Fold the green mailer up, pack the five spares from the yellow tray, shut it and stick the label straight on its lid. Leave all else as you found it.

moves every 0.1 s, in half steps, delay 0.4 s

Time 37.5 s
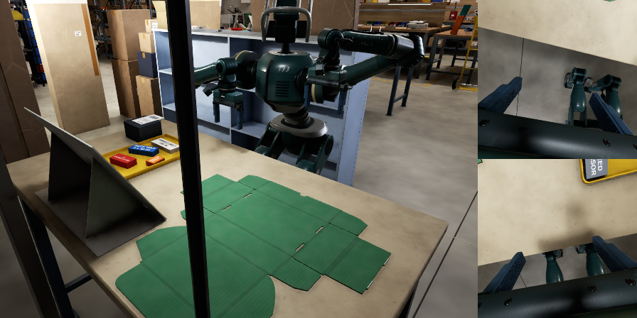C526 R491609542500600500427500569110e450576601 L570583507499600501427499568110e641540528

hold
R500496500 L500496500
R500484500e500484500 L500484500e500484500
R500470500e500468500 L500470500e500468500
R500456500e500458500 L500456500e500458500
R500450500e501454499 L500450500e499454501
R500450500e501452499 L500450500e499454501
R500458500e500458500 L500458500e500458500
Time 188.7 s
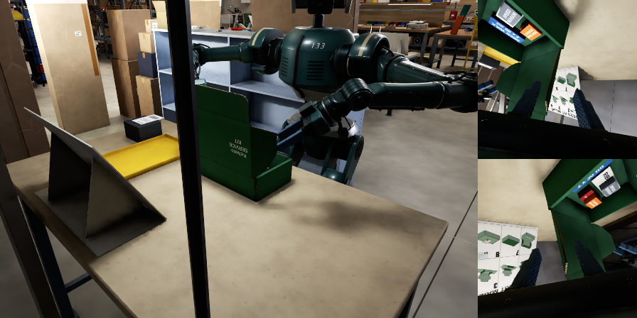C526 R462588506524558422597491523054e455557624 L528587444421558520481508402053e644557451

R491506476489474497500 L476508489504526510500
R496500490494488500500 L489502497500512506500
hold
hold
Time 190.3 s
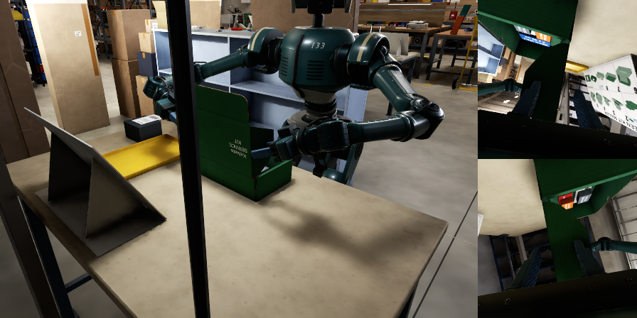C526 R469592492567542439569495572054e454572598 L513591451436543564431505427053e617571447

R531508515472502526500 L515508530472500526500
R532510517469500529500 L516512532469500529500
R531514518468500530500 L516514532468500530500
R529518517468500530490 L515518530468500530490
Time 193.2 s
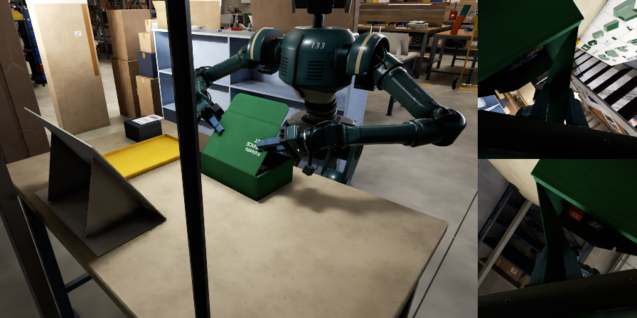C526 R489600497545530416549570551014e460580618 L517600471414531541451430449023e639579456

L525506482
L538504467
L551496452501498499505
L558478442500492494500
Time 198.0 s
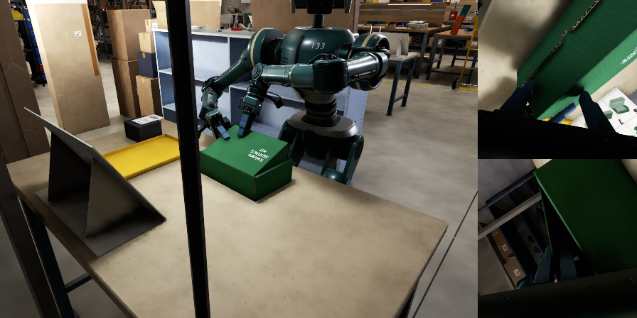C526 R492608501537515408523594525015e471594626 L505606508470590468478460411074e560545462

hold
hold
R493500507
R484498518500500497503
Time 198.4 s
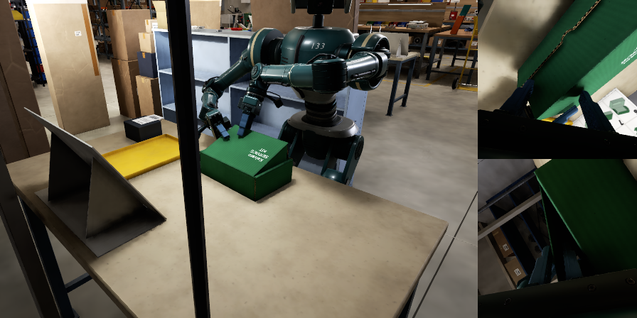C526 R492608501537515408524594525018e472594626 L505606508470590468478460411074e560545463

R471496530501502499500
R459496541501502499500 L503504503506502495500
R453494549503502497500 L504510507518502484500
R452490551 L507516510528502474500
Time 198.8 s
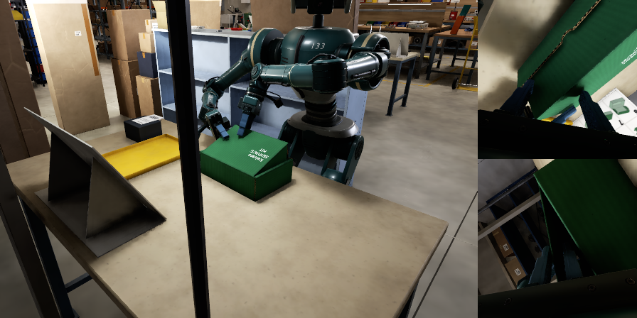C526 R490608503537515408525594525022e473594628 L505606508470590468478460411074e560545463

R453480549501500499500 L508522512534502469500
R453470549 L509526513535502467500
R460466543e498460532 L508526512526502475500
R469470532e496464525 L508524509515502486500
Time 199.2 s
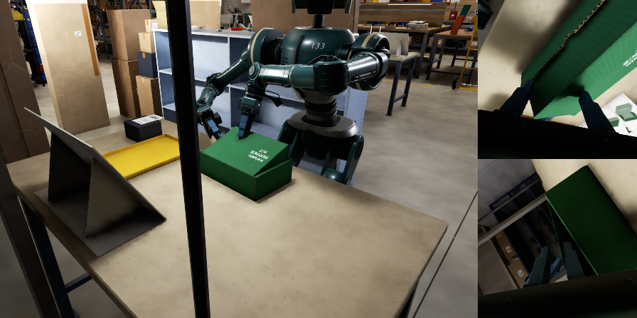C526 R480606514536516408526593526021e474590637 L506608510482597481473476407074e561548461

R481480521 L505518506506500495500
R490490510 L501512501
L500506500
hold
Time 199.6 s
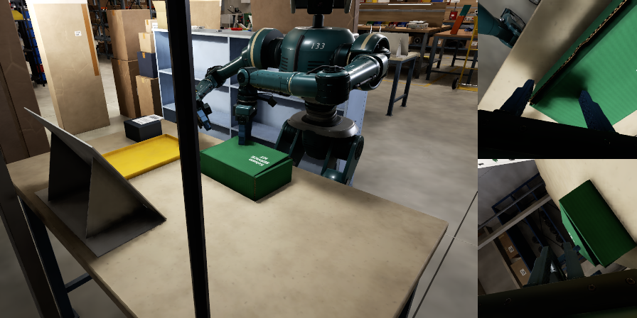C526 R472599522536516408527593527021e474581644 L508613512498600497470496405074e562554461

L500502500
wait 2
R500496500 L500496500
R500482500e501482501 L500482500e500480500
R500466500e503466500 L500466500e500462500
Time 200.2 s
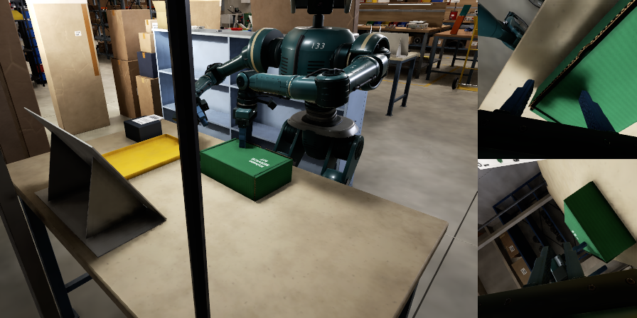C526 R471598523536516408527593527021e474580645 L508614512498600497470496405074e562554461

R501458501e503458500 L500458500e500456500
R500464500e500460500 L500464500e500462500
R500474500e500472500 L500474500e500472500
Re500488500
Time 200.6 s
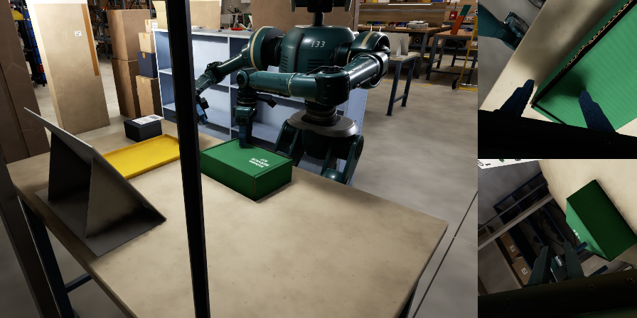C526 R471593523536516408527593526021e474576645 L508609512498600497470497405073e562550461

hold
hold
hold
L500498500
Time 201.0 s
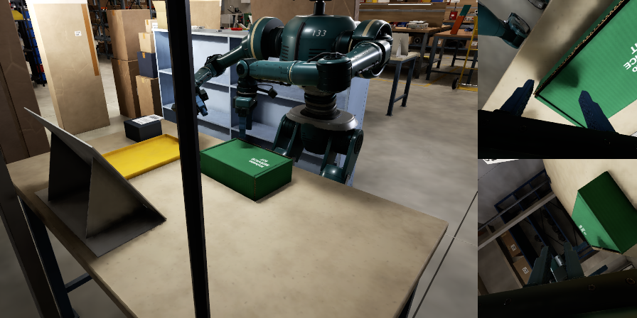C526 R471588523536516408527593527021e474570645 L508605512498600497470497405073e562544461

R498498504502502496500 L500498497
R491498517506506486500e509492516 L506498489500504500500
R483498535511512471500e519484532 L512498478500510500500
R476496556517520454500e531476545 L517496468500522500500
R468496568522526444500e545476554 L521494461497534500500
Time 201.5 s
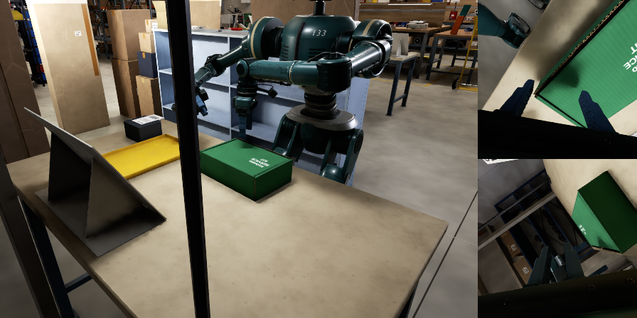C526 R471588523536516408527592527021e474570645 L508605512498600497470497405073e563544461

R461494581523530434500e565492554 L526494454496544498500
R456494593522534424500e573492555 L527496450496554498500
R450496602521538417504e578492551 L529494446496562498494
R447496604518540411500e586512540 L530494444496566498500
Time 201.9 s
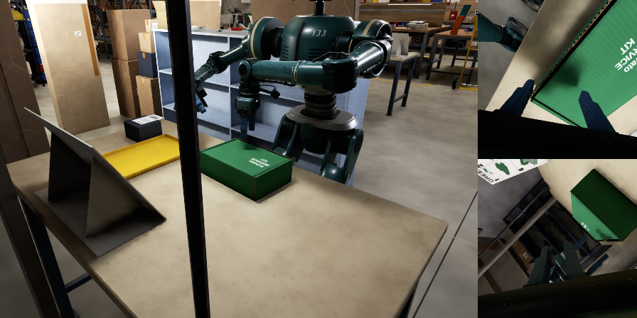C526 R465587535527518405559575531021e481565654 L512604506498600497455496411073e568543456

R444498607516542409500e586530524 L530494442496568498495
R446504606511542410500e575538509 L530494442496566498500
R441510607506544410500e568544499 L530494442496566498496
R440516606500546409500e553542492 L529494443494568497500
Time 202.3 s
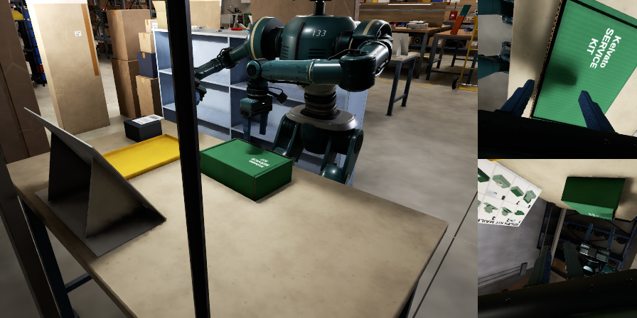C526 R456586554514520403593530520025e498565665 L517603496497600496425495434067e579540450

R439522601497546409500e536532491 L530494442494568497497
R439530598493546408500e519514496 L530492442496568498500
R438534594487546410504e507508496 L530494444496566498496
R435540594483546412500e496502498 L532494443494566497500
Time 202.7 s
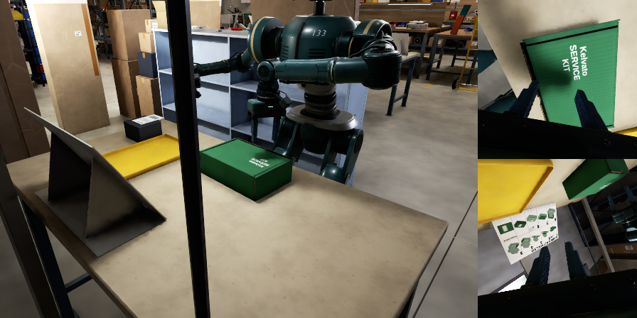C526 R444587577497523403592463488025e513573666 L524601483497600495402496479059e591538446

R436542590481544419500e486492502 L530494444494566497496
R439542584481540427500e477482505 L529494446496564496500
R450536572483532441500e474484502 L523494454497552497496
R464526550490520466500e477492499 L515496469497536500500
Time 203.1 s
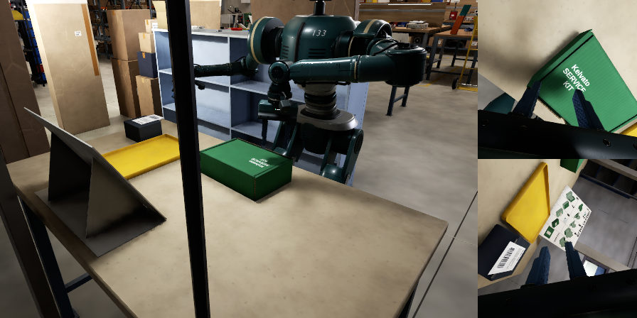C526 R430593598480525405539414469029e515575665 L531600471496600495405497530052e603536444

R481514526495510486500 L509498483497520500500
R493506510 L504500493499508499500
hold
R499500499500500500500
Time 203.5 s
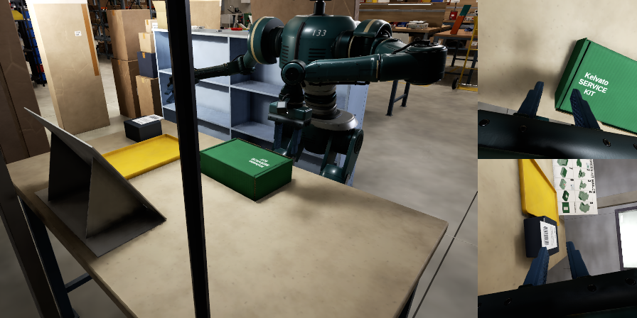C526 R418602616467526409485404478029e509572665 L536599460495600495426499567044e612535443

hold
R499502496
R497508491
R495514480497500503500
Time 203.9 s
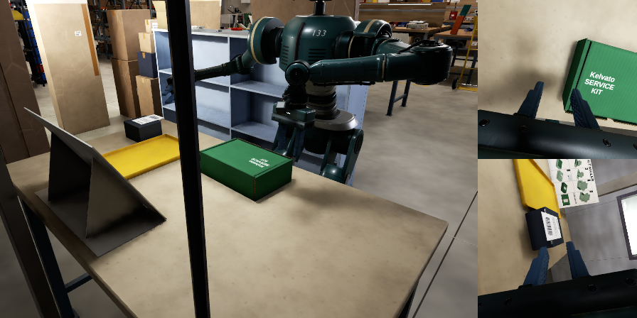C526 R417603618466526410481404480029e509572665 L537599459495600495430500572044e612535443

R491522467494500505500
R490530457494502505500
R489532453494502505500
R487530454494500505500
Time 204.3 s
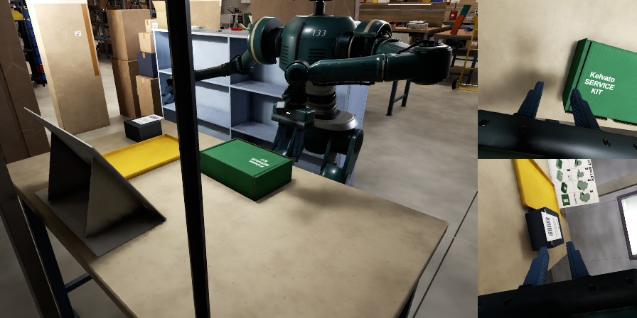C526 R416604616466525410481404480029e508574664 L537599459495600495430500571044e612535443

R487528457494500505500
R489520461496502504500
R490514466497502503500
R490508471
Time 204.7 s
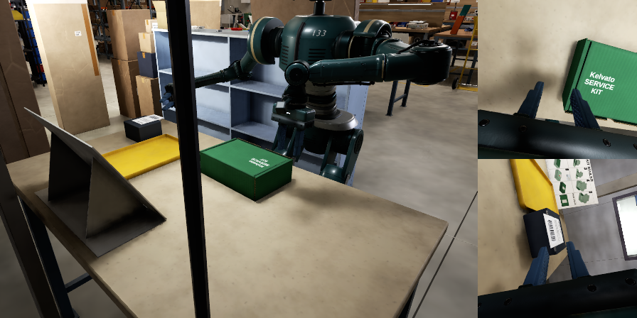C526 R414610607464519409485402485029e505581659 L537599459495600495430500571044e612535443

R489506477
R491502481499500501496
R495500489
R499500496500500500489
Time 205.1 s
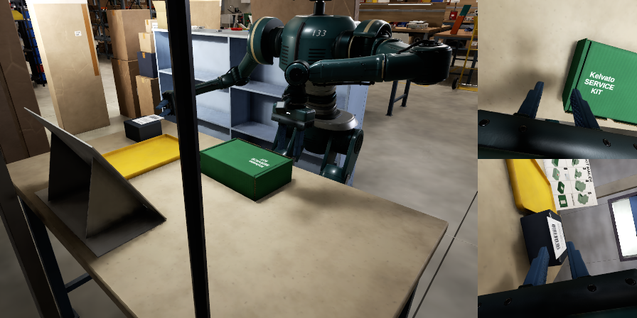C526 R411615598463515408488401488029e503585655 L537599459495600495430500571044e612535443

R501498499
R500496500
R500498500
hold
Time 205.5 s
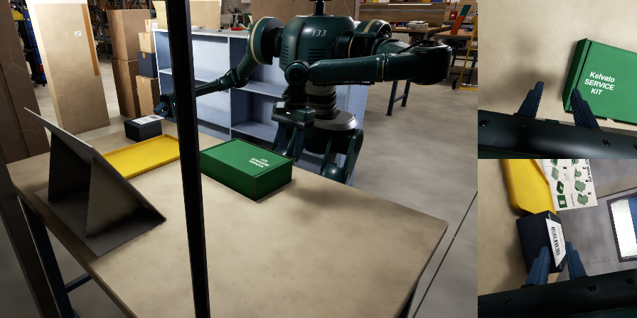C526 R410615595463515408489401489016e502586654 L537599459495600495430500571044e612535443

R500500500500500500485
hold
hold
hold
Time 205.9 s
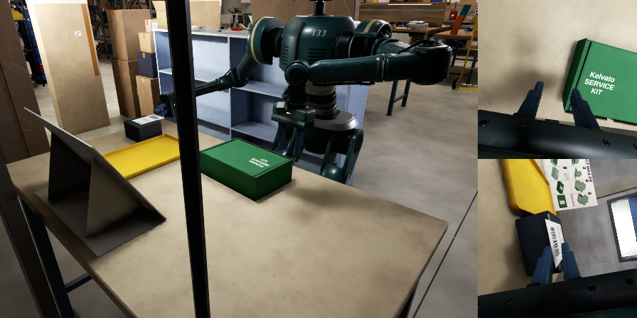C526 R410614595463515408489401489015e502586654 L537599459495600495430500571044e612535443

hold
hold
hold
hold
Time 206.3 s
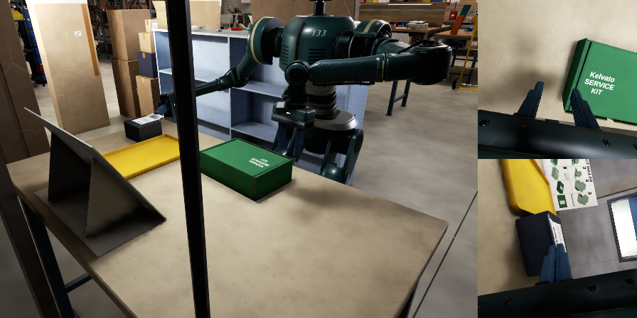C526 R410614595463515408489401489000e502586654 L537599459495600495430500571044e612535443

hold
Re506514489
Re508524482
R501500501e508520485
R501496501e504510493
R503490503499500501500
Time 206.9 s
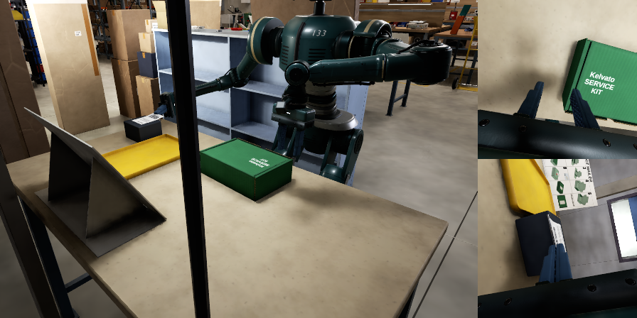C526 R410614595463515408489401489000e502587653 L537599459495600495430500571044e612535443

R507484507
R511478512499500501500
R514472515
R516468518
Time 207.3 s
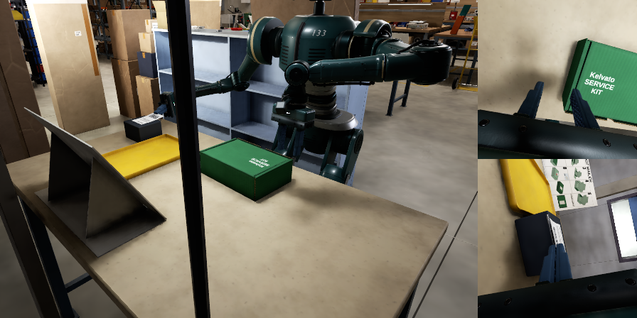C526 R410613595463514408489401489000e503590651 L537599459495600495430500571044e612535443

R521464522
R527462526
R537462534
R549464526
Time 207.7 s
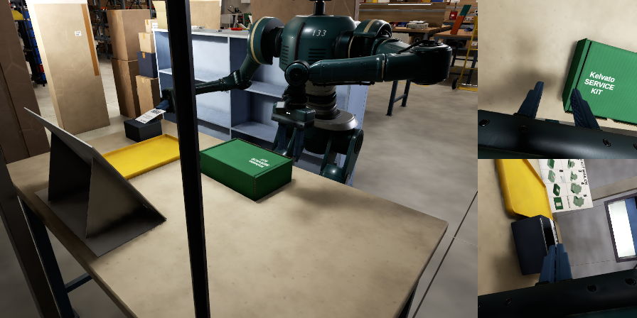C526 R413606599463513408490401490000e507587655 L537599459495600495430500571044e612535443

R561470503
R567476472
R567486440
R565496414499500501500
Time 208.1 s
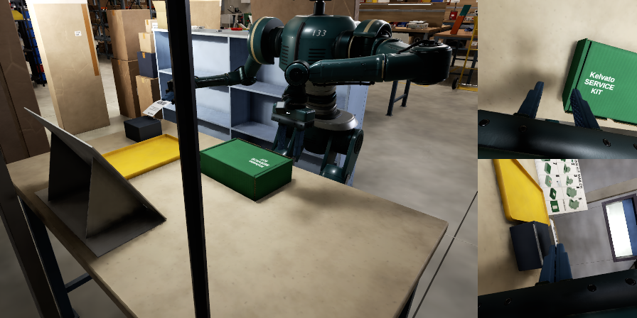C526 R423598604463514408490401490000e516584660 L537599459495600495430500571044e612535443

R562500406
R561500404500502500500 L497500500
R560502406 L494500503
R561500404 L486500508
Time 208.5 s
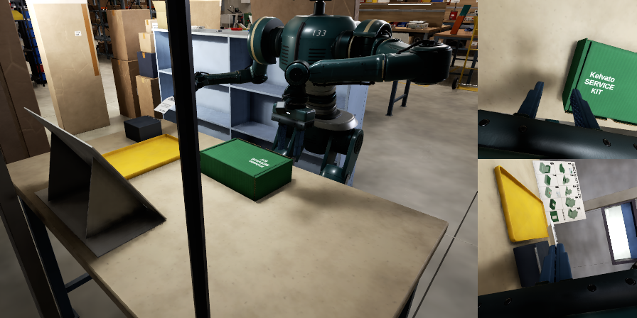C526 R436596593463513408490401490000e529584661 L537599459495600495430500571044e612535443

R561500404 L471502516
R561500404 L461502523
R558502404500500500500 L455502525
R558500404499500501500 L455504525
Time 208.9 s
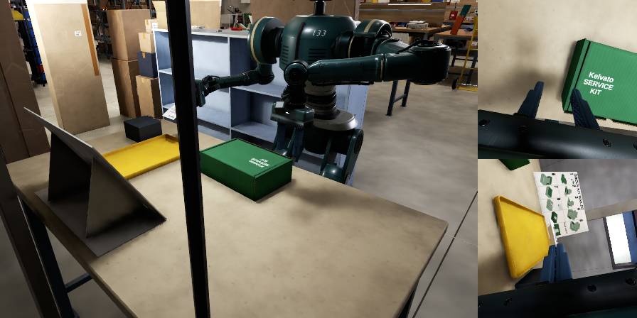C526 R451596569461513409490401490000e534583661 L535599460495600495430500571044e610535443

R557498408497500500500e347442515 L457504524
R557498414e338458485 L457502524
R555504415501502499500e384514452 L455502525
R558506410e433562429 L454502527
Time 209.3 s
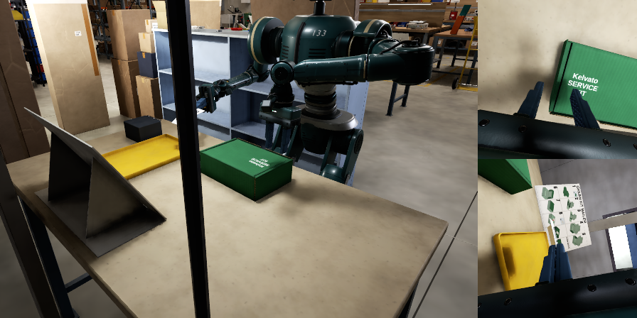C526 R462596550461512409491401491000e522578664 L527599465496600495430501571044e600536444

R564506410501502501500e469584417 L454502527
R565508412e497594409 L454502527500500503500
R571512415 L454504527
R575514416 L452502525
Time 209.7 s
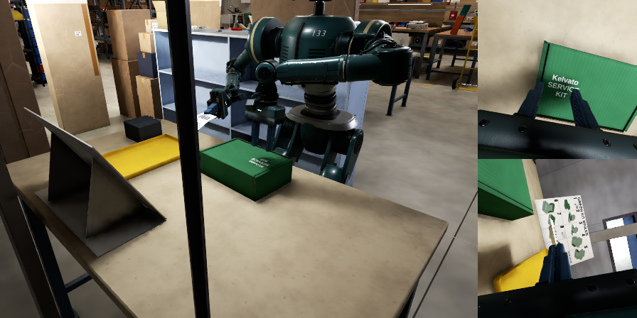C526 R475596531460512409490401491000e496580655 L517600470496600495430501571044e589536446

R576516423 L452502525
R570516434500500500500 L454502527
R560514447 L455502525
R548512458 L460502524
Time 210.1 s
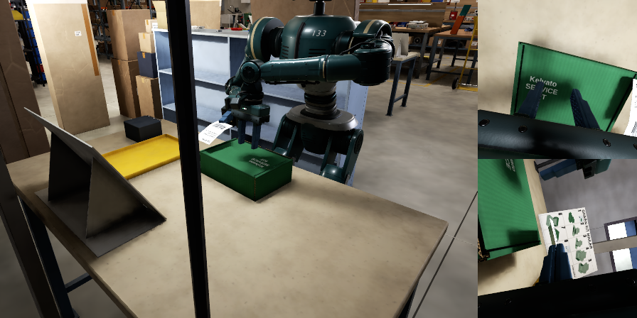C526 R493599510459512409491401491000e500600635 L505600476495600494430500571044e578537451

R532510473e518514469 L471502516
R519506485e501506480 L481502509
R509502495e495502491 L490502504
Re497500497 L497500503
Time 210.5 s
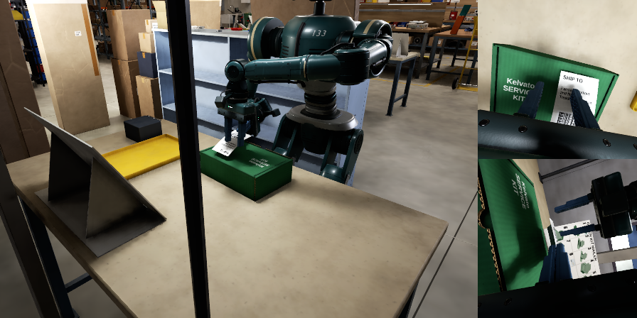C526 R504602500459512410491401491000e512610622 L497601481495600494430500571044e569538456

hold
hold
hold
hold
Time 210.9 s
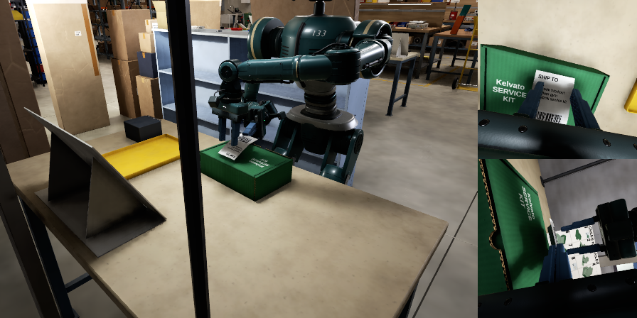C526 R507602498459512409491401491000e512611619 L494601483495600494430500571044e566539458

Re489498497
Re473494492
Re462492489
R500502500500500497500e469494491 L500502500
R501506501e486496497 L501506499
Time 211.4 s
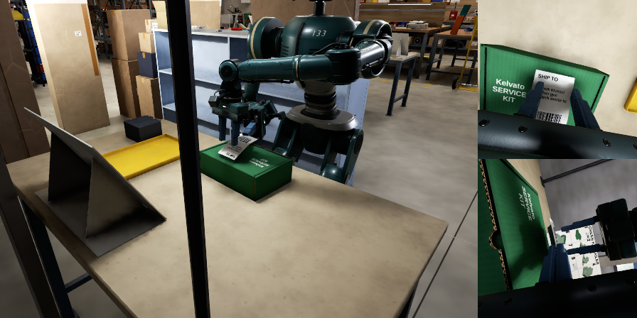C526 R507602498459512409491401491000e511611619 L494601483494600494430500571044e566538458

R504510504501502499500e501498504 L503510500
R507516510 L507514502
R508520512501502499500 L507518502
R507520510503502497500e498498507 L507522502
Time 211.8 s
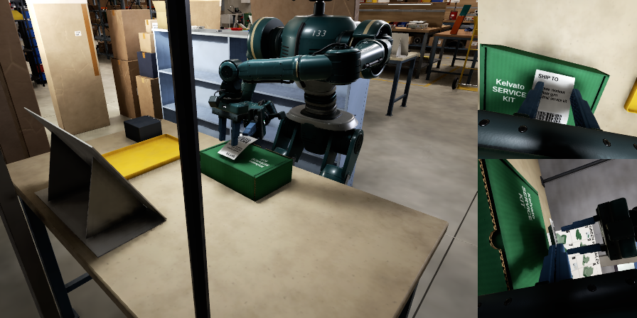C526 R507603498459513410490401491000e505610618 L494602482494600494430500571044e566539458

R507518507504502496500e490498501 L506524503
R505520506504500496500e486496500 L503526503
R504518504504500496500e489496500 L501526501
R503514503e496498501 L501526501
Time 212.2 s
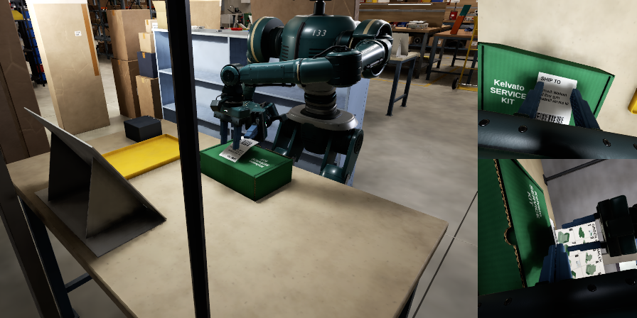C526 R508607500458515410489401489000e506609620 L495605483494600494430500571044e567540457

R501510501501500499500 L501522501
R501506501501500499500 L501520501
L500516500
R500500500 L500512500500502500500
